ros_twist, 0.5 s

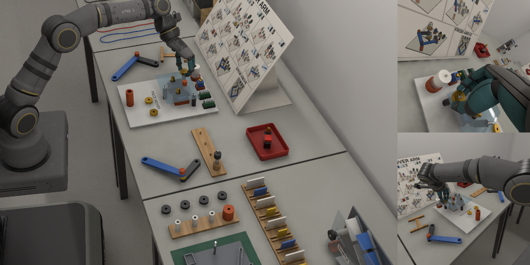R 567 177 64, 0 1 -100, 61 -79 0, 19, tips 11 22 104, 18 53 105, 4 54 106. Camera 353 -1159 1134, 14 69 -71, 99 -16 4

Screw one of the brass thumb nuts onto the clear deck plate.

twist: {linear: {x: 0.000, y: 0.000, z: 0.000}, angular: {x: 0.00, y: 0.00, z: -0.02}}
gripper: {position: 0.004}
thumb: {thumb_x: 0.001, thumb_y: 0.001, thumb_z: 0.000}
index: {index_x: 0.000, index_y: -0.003, index_z: -0.001}
middle: {middle_x: -0.001, middle_y: -0.002, middle_z: -0.003}
